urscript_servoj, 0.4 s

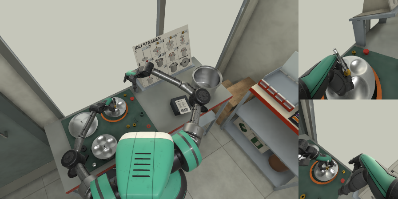R joints 104 56 -77 95 89 -69 33, 579 -180 273, -6 25 -97, 97 22 0, 59, tips 15 -4 125, 15 97 126, 6 43 72, -10 40 64, -21 39 58. L joints 78 20 -78 68 79 -43 19, 619 -61 44, -14 -35 -93, -86 51 -6, 7, tips 18 -30 106, 18 -61 108, 7 -44 66, -10 -42 60, -21 -41 54. Torso joints 230. Base. Camera -116 91 1252, 46 -28 -84, -52 -86 0
servoj([1.8176, 0.9719, -1.3366, 1.6578, 1.5602, -1.2062, 0.5712]) # right
rq_move(98) # right
set_thumb([0.015, -0.004, 0.125]) # right
set_index([0.015, 0.097, 0.126]) # right
set_middle([0.006, 0.043, 0.072]) # right
set_ring([-0.010, 0.040, 0.064]) # right
set_little([-0.021, 0.039, 0.058]) # right
servoj([1.3590, 0.3432, -1.3527, 1.1900, 1.3854, -0.7518, 0.3284]) # left
rq_move(235) # left
set_thumb([0.018, -0.030, 0.106]) # left
set_index([0.018, -0.061, 0.108]) # left
set_middle([0.007, -0.044, 0.066]) # left
set_ring([-0.010, -0.042, 0.060]) # left
set_little([-0.021, -0.041, 0.054]) # left
set_torso([0.230])
set_base([0.000, 0.000, 0.0000])

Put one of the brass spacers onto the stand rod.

servoj([1.7833, 1.0066, -1.3831, 1.9651, 1.3493, -1.1920, 0.9794]) # right
set_thumb([0.014, -0.004, 0.125]) # right
set_index([0.015, 0.098, 0.126]) # right
set_little([-0.021, 0.039, 0.059]) # right
servoj([1.3922, 0.3693, -1.3264, 1.2207, 1.4021, -0.8016, 0.3328]) # left
rq_move(231) # left
set_thumb([0.018, -0.029, 0.106]) # left
set_index([0.018, -0.062, 0.108]) # left
set_middle([0.007, -0.044, 0.067]) # left
set_ring([-0.010, -0.042, 0.059]) # left
